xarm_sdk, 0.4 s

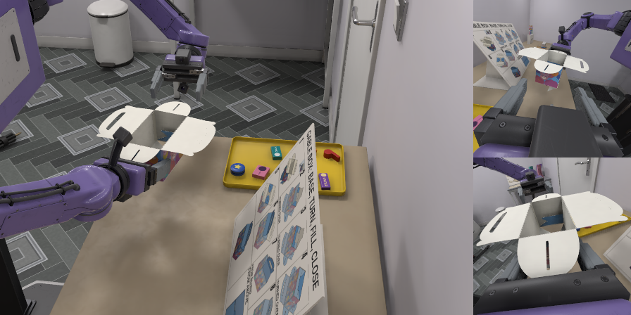R 417 -57 173, 20 92 -35, 98 -21 0, 77. L 432 173 205, 0 -99 -12, -100 0 0, 94. Base. Camera 706 -917 837, -10 80 -59, 99 12 0
right.set_servo_cartesian([417.4, -56.7, 172.5, 179.8, -69.7, 77.9])
right.set_gripper_position(700)
left.set_servo_cartesian([432.5, 173.4, 204.7, 179.1, -83.3, -89.2])
left.set_gripper_position(850)
base.move(0.0, 0.0, 0.0)

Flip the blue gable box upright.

right.set_servo_cartesian([408.3, -55.4, 154.9, 179.8, -69.7, 58.5])
right.set_gripper_position(680)
left.set_servo_cartesian([437.3, 168.1, 209.4, 180.1, -64.8, -90.3])
